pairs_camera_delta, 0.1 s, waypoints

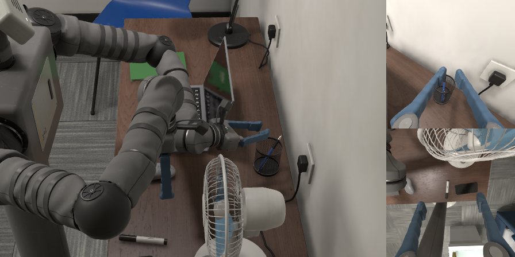R -72 107 1443, -1 72 70, 15 69 -71, 124. L 197 6 1737, 82 -8 57, 50 59 -64, 22. Camera 1406, 1 -72 -70

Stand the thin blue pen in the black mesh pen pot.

L: position x=-5 y=-4 z=-9 rotation rx=-0.2 ry=-0.5 rz=-0.4 grip=+34
